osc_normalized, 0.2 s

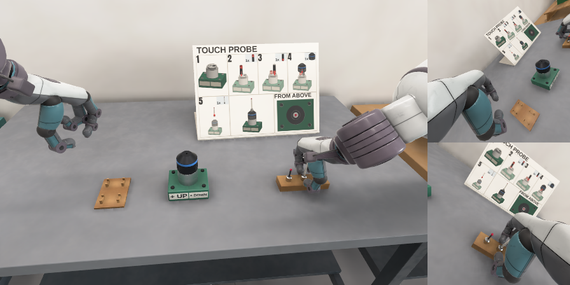R 631 -223 869, 5 -2 -100, 93 -37 5, 13, tips 24 35 133, 26 82 135, 8 54 93. L 839 269 1015, 0 0 -100, -68 73 0, 13, tips 24 -35 133, 26 -82 136, 9 -55 93. Camera 298 224 1343, 72 -38 -58, -46 -89 1

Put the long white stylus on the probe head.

[-0.001, -0.001, 0.000, 0.000, 0.000, 0.000, 0.79, 0.001, 0.007, -0.001, 0.000, 0.000, 0.000, 0.000, 0.000, 0.000, -0.001, -0.001, 0.000, 0.000, 0.000, 0.000, 0.78, 0.000, 0.000, 0.000, 0.000, 0.000, 0.000, 0.000, 0.000, 0.000]
